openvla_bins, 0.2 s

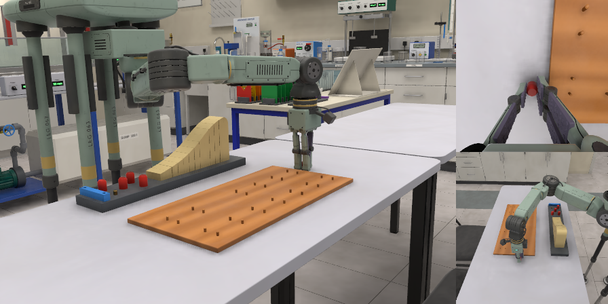R 208 28 1257, 4 98 22, -65 19 -74, 18. Base. Camera 1081, -4 -98 -22

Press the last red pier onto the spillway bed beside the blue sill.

125 113 123 128 131 129 15 128 128 128
